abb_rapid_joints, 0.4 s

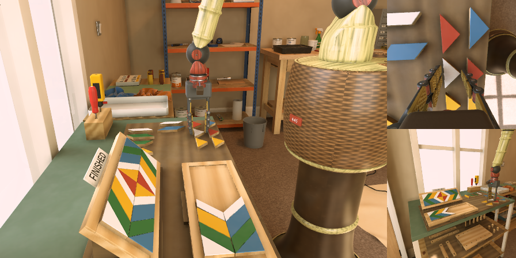R joints 26 28 46 90 1 17 77, 474 -214 42, 0 1 -100, -97 25 0, 45. Torso joints 373. Base. Camera 837 759 445, -31 -88 -37, -94 34 -1
MoveAbsJ [26.0,27.6,45.9,89.7,1.1,16.7,77.2], vmax, fine, tool0;
g_MoveTo 45.2;
Set_torso [373.2];
Set_base [0.0,0.0,0.0];

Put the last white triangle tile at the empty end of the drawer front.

MoveAbsJ [26.1,28.0,46.1,89.5,1.1,16.3,77.1], vmax, fine, tool0;
Set_base [0.1,0.1,0.0];
